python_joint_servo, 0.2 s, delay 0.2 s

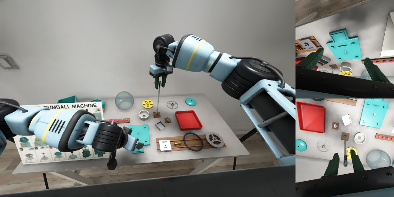R joints 106 17 -85 65 -88 99 -153, 564 -111 259, 0 0 -100, -37 93 0, 31. L joints 94 32 -104 134 49 -75 79, 342 56 104, 37 -22 -91, 50 87 0, 110. Torso joints 505. Base. Camera 114 -7 576, 74 -6 -67, -8 -100 0
right.servo_j([1.856, 0.292, -1.483, 1.136, -1.535, 1.720, -2.674])
right.gripper.move(0.031)
left.servo_j([1.648, 0.550, -1.819, 2.337, 0.853, -1.314, 1.386])
left.gripper.move(0.110)
torso.move(0.505)
base.move(0.000, 0.000, 0.000)

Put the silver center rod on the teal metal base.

right.servo_j([1.854, 0.292, -1.484, 1.138, -1.536, 1.719, -2.673])
right.gripper.move(0.000)
